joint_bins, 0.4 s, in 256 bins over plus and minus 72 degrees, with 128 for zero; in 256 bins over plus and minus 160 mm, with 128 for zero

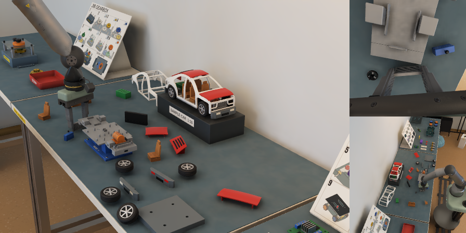R joints -39 31 -38 127 36 33 47, 437 45 28, 0 0 -100, -96 -28 0, 51. Torso joints 526. Base. Camera -83 -1351 671, 50 77 -39, 84 -54 0

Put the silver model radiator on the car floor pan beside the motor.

116 114 112 125 109 143 142 94 128 128 128 128
